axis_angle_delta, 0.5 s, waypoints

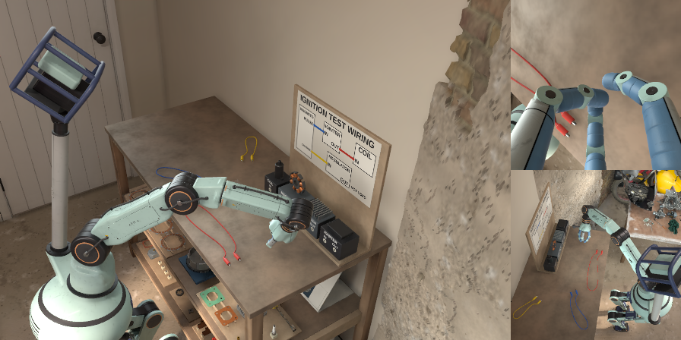R 490 -276 65, 5 54 -84, -8 -84 -54, 11, tips 0 6 133, 15 8 147, -16 8 147. Base. Camera -271 -1280 1258, 45 67 -59, 83 -55 1

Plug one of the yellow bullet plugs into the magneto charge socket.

position: 0.3 18.3 7.0; rotation: 0.42 -0.06 -0.90 10.2; gripper: 2.4; thumb: 0.0 -2.6 1.3; index: 0.3 0.2 -0.1; middle: -0.2 0.2 -0.1
base: 0.0 0.0 0.0
